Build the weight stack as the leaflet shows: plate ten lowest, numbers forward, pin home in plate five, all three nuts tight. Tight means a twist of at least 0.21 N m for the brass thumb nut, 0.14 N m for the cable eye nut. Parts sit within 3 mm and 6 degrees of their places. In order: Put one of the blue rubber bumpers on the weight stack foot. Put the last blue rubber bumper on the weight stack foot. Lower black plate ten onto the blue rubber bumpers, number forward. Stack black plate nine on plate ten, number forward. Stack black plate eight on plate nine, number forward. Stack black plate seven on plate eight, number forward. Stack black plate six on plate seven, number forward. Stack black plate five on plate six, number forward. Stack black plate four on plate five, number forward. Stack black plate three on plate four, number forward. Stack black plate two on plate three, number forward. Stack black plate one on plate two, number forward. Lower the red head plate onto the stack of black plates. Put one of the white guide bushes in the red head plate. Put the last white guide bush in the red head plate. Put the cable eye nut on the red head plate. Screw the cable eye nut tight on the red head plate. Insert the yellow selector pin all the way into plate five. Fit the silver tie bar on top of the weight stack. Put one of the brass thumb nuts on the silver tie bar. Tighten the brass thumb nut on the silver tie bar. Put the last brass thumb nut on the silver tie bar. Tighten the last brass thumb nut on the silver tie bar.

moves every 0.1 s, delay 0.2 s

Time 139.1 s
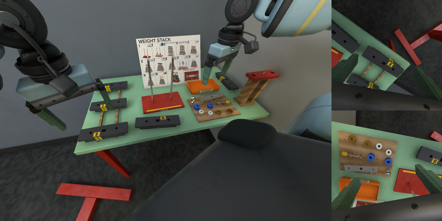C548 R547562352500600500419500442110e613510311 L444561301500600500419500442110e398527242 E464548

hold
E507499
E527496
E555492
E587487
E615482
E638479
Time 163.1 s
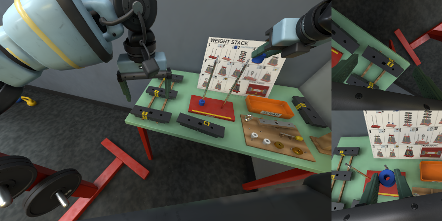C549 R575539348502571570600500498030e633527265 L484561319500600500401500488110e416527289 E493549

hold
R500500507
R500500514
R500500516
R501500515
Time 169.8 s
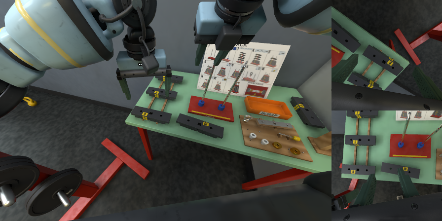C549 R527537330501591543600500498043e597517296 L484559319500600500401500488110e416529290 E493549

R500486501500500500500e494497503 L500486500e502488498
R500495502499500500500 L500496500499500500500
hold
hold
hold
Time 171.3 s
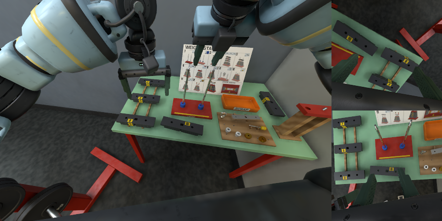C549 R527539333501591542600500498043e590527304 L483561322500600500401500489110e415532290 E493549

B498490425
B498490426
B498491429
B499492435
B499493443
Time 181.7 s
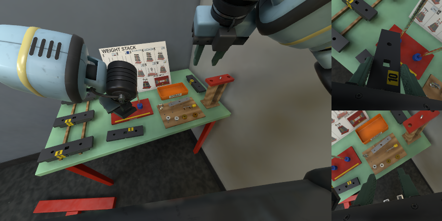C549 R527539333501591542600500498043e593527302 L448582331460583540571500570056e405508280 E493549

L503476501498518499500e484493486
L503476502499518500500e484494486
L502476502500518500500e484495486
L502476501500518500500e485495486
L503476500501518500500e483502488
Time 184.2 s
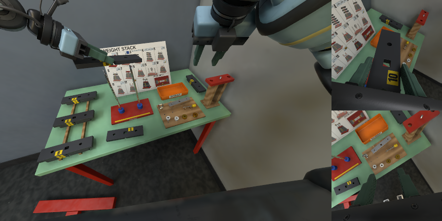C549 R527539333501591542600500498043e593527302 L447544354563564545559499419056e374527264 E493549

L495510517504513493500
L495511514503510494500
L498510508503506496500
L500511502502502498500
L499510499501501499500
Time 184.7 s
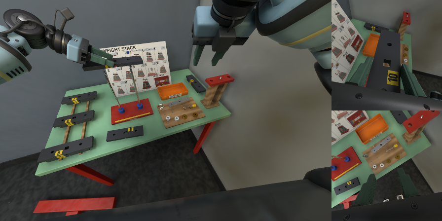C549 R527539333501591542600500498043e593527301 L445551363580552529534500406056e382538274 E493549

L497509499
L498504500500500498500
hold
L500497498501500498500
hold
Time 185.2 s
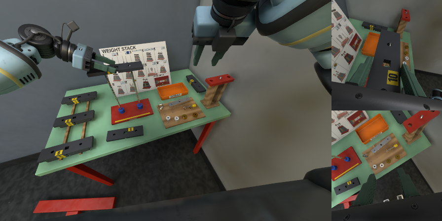C549 R527539333501591542600500498043e593527302 L444558364582551528532500405056e382542275 E493549

hold
hold
hold
L500495499
hold
hold
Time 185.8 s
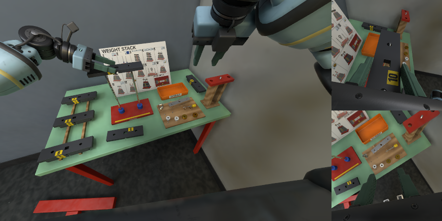C549 R527539333501591542600500498043e593527302 L444558364582550528532500405056e382543274 E493549

hold
L501497498501500498500
L501498497501500497500
L500501497
L500503498
L500504499
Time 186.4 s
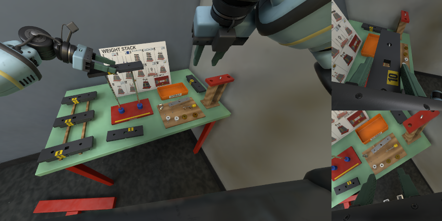C549 R527539333501591542600500498043e593527302 L444558364583549528532500405056e381543274 E493549

L500504499
L500502499
hold
hold
hold
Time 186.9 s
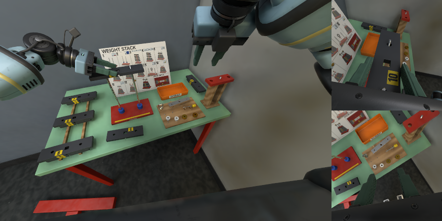C549 R527539333501591542600500498043e593527302 L445562364583548528532500405056e381545273 E493549

L500507498
L500521498
L500537497
L501545497
L501550498e502521499
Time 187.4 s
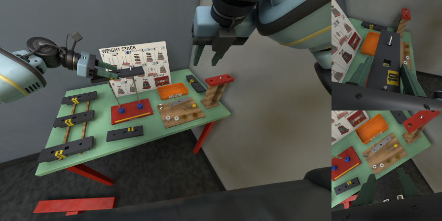C549 R527539333501591542600500498043e593527302 L445566364583548528532500405056e381548273 E493549

L501552498
L501552498
L501551497
L500546497
L500540496
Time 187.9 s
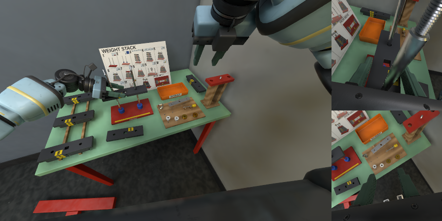C549 R527539333501591542600500498043e593527302 L445593364583548528532500405056e383560272 E493549

L500528497
L500519497
L500512497
L500510498
L500506498
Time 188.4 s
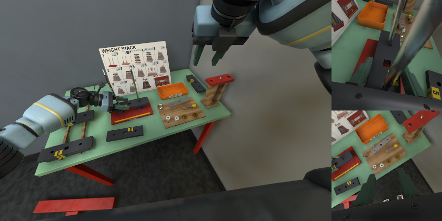C549 R527539333501591542600500498043e593527301 L445613363583548529532501405056e388570273 E493549

L501503498499500500518
hold
hold
L499503499500500501500
hold
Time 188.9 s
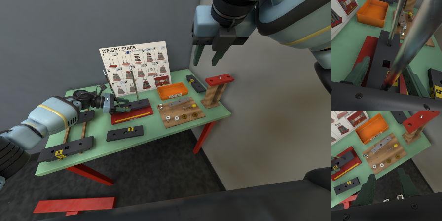C549 R527539333501591542600500498043e593527302 L445616364583548528532500405073e390572274 E493549

hold
hold
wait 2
L499501500
L499502500
hold
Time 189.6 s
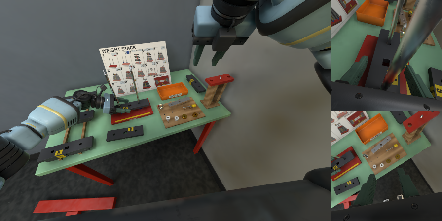C549 R527539333501591542600500498043e593527302 L445617363583549528532500405074e389572273 E493549

hold
L490494497
L478486494
L467477490
L462471486
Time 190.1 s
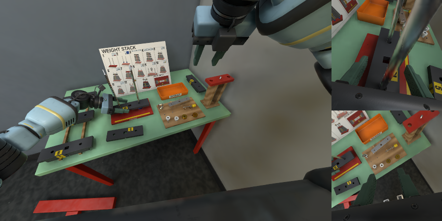C549 R527539333501591542600500498043e593527302 L441615363582549528532500405074e388571273 E493549

L459465486
L461461487
L463459487e480477486
L464459488e483477488
L466460488
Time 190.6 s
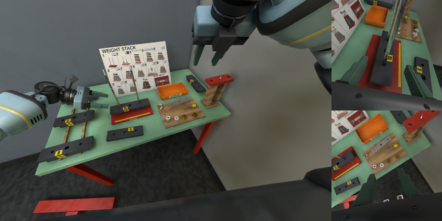C549 R527539333501591542600500498043e593527302 L421598356583549529533500405074e375563264 E493549

L469463488
L475470491
L482480495
L491491498
hold
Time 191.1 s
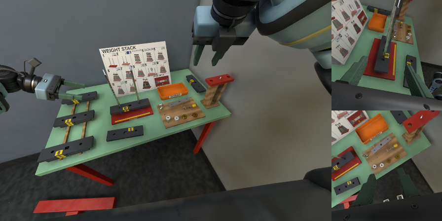C548 R527539333501591542600500498043e593527302 L404579350583549528532500405074e368553258 E493549

L500500500
hold
B501500500
B507502500
B518506501
B531511502
B543514502
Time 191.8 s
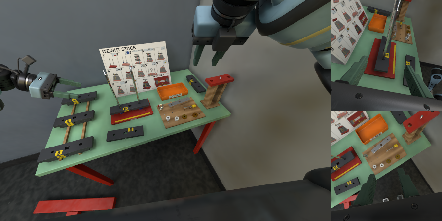C548 R526539333501590543600500498043e592527303 L403577350583549528532500405074e367552258 E493549

B551517502
B556519503
B559519503
B558519503
B553518503
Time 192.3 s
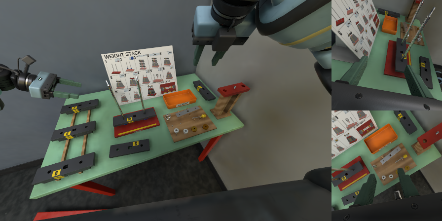C549 R527539333501591542600500498043e591527305 L403577350583549528532500405074e366552260 E493549

B546515502
B536512501
B524508501
B512504501
hold
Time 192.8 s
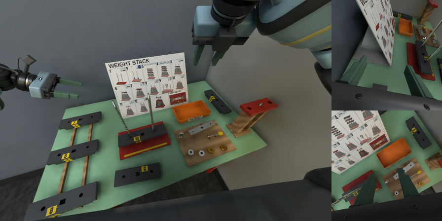C549 R527539333501591542600500498043e593527301 L403578350583549528532500405074e368552257 E493549

hold
hold
hold
hold
hold
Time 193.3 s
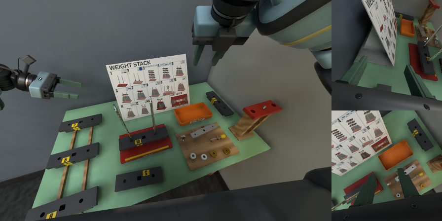C548 R527539333501591542600500498043e593527302 L403577350583549528532500405074e367552258 E493549

hold
R508508505499506500531e505497497
R516516512498514500500e512496494
R523523517497522501500e514493492
R526526519496527501500e513488491
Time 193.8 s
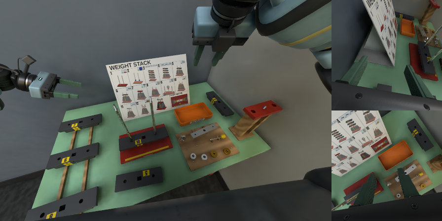C548 R528540334503591542600500494044e594526301 L403577350583549528532500405074e368552258 E493549

R526527519495530502500e509486492
R525527518496532502500e506486493
R524527517496532503500e502487495
R523524515496532503500e501496498
R522522514497532504500e500506502
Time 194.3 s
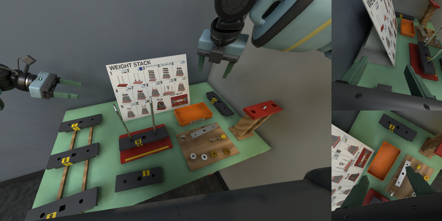C549 R541554344519594529584500446074e599521297 L403577350583549528532500405074e368552258 E493549

R521523513497532504500
R520522513498532504500
R518523513498532504500
R518522514499532505500
R518522515500531505500
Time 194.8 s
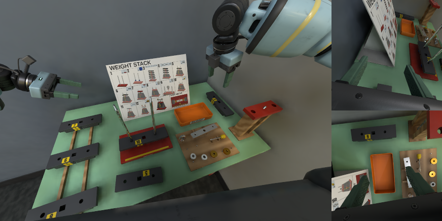C549 R553567351524597509538500407074e600523298 L403578350583549528532500405074e368552258 E493549

R519522515500531505500e501511502
R518522515501532505500e501508502
R518522516502532504500
R519523517502532504500
R519522518503531505500
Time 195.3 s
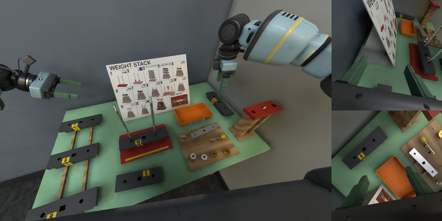C548 R563579359516599496478500402074e600530299 L403577350583549528532500405074e368552258 E493549

R520524518503531504500
R521525519504532503500
R521526520504532503500
R523529521504530503500
R523532520504527502500
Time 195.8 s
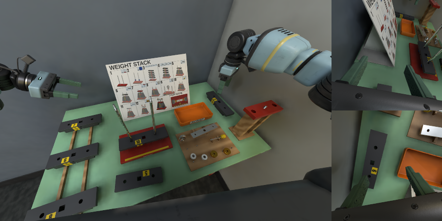C549 R574592369505600495426500433074e600537300 L403577350583549528532500405074e368552257 E493549

R517529514503520501500
R508523508502511500500
R503513503502504500500
hold
hold
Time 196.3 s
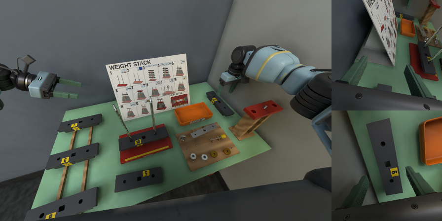C549 R584607377500600499405500470074e596546302 L403577350583549528532500405074e368552257 E493549

hold
R499508500
R499517499
R499526499
R498528499
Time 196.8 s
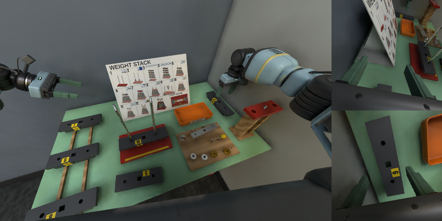C549 R584609377500600500405500470074e597547302 L403577350583549528532500405074e368552257 E493549

R498526499
R499519500
R500515500
R500512500
R500507500
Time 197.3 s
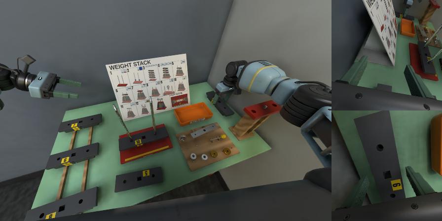C549 R583622377500600500405500470074e594554302 L403577350583549528532500405074e368552257 E493549

hold
hold
R500500500500500500460
R500500500500500500460
R500500500500500500460
R500500500500500500460
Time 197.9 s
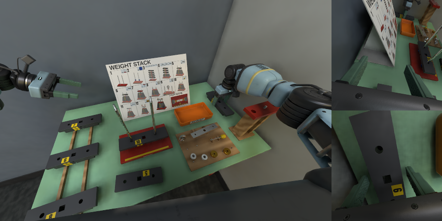C549 R583625377500600500405500470074e594556302 L403577350583549528532500405074e368552257 E493549

R500500500500500500490
R500500500500500500490
R500499500500500500490
R500494500e500493502
R500489501
R500484501
R499484501
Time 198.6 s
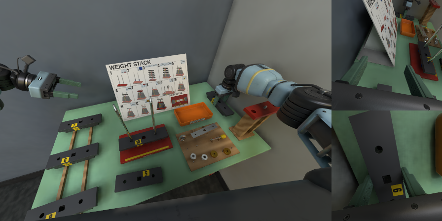C549 R583626377500600500405500470056e594555302 L403577350583549528532500405074e368552257 E493549

R499485500
hold
hold
hold
hold
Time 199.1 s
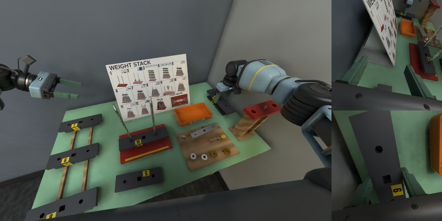C549 R583621377500600500405500470056e594552302 L403577350583549528532500405074e368552257 E493549

Re499504500
hold
Re500510499
hold
Re500510500
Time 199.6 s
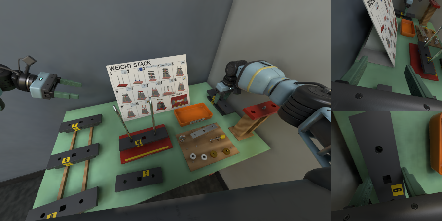C549 R583621377500600500405500470056e594554302 L403578350583549528532500405074e368552257 E493549

hold
Re498510500
hold
Re497509500
hold
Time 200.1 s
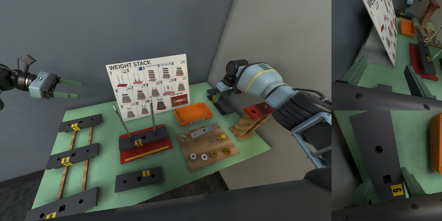C549 R583621377500600500405500470056e594559301 L403577350583549528532500405074e368552257 E493549

hold
hold
R494490491500498500500
R487484481500496500500
R479482470500494500500
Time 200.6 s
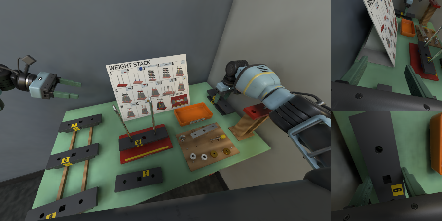C549 R582621377500600500405500470056e593562300 L403577350583549528532500405074e368552257 E493549

R474483462500493500500
R470484459500491501500
R468484459499490501500
R467483458499489500500
R468482456500488500500
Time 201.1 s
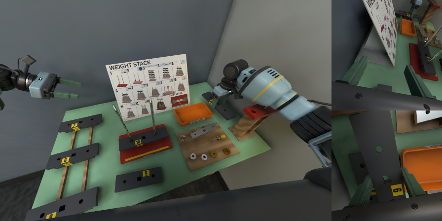C549 R570614359500600500410500457056e606565292 L403577350583549528532500405074e368552257 E493549

R468483455500487500500e509499494
R468484456499487500500e505498497
R467485457499486501500e500499500
R466485457499486501500e498496503
R466486457500486500500e495491507
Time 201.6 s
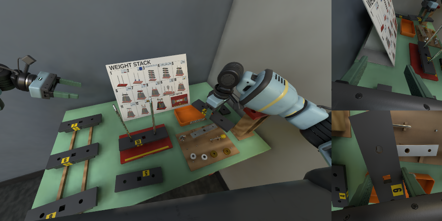C549 R553606336500600500422501438056e611566288 L403577350583549528532500405074e368552257 E493549

R465487457500485500500e491488511
R464490458499485500500e488489513
R462492459499485500500e480489517
R459494461500485501500e474489519
R457497463500486501500e466495520
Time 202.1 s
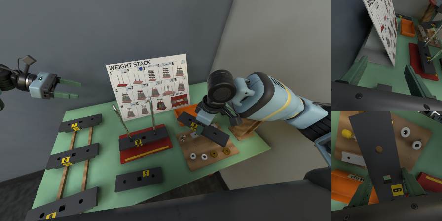C549 R534602313501600500441500419056e608562292 L403577350583549528532500405074e368552257 E493549

R456500465499486500500e459501520
R455503465499486500500e455495520
R454505467500487500500e452494518
R454507470500487500500e448501513
R453510472500488501500e446508508
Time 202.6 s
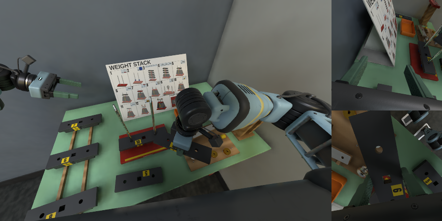C549 R511603294501600500465500406056e589559303 L403577350583549528532500405074e368552257 E493549

R452512473500488501500e446510504
R454513473500489500500e447510500
R456513474500490500500e450509496
R464519479500492501500e461511493
R473525485500494501500e473513492
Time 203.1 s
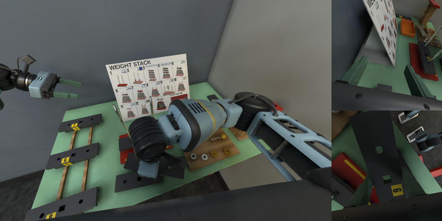C549 R486611279501600500486500401056e560563306 L403577350583549528532500405074e368552257 E493549

R486524492e486512494
R495517497e496509496
R500512500e501507498
R501509500e501505498
R501504499e501503499
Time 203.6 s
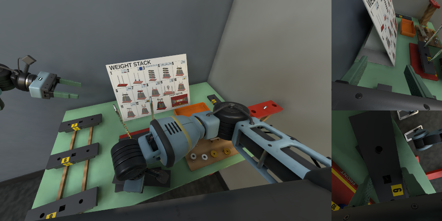C549 R476624274500600500493500400056e547570303 L403577350583549528532500405074e368552257 E493549

Re500499500
hold
hold
R500502500500500500518
hold
hold
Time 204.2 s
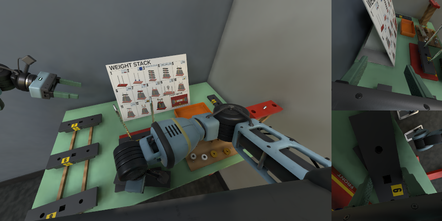C549 R476626274500600500493500400056e547572303 L403577350583549528532500405074e368552257 E493549

R500501500
hold
hold
R502488501 L508503491500501500500
R506475504 L518507481500502500500
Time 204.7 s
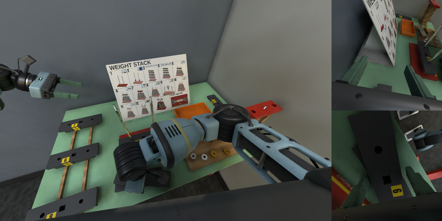C549 R476626274500600500493500400074e547572303 L403577350583549528532500405074e368552258 E493549

R515468512 L526510471500503500500
R524467519 L532511465500504501500
R532471525 L535512462500506501500
R537476529e544479507 L535512460499507500500
R539479531e546481503 L534513460499507500500
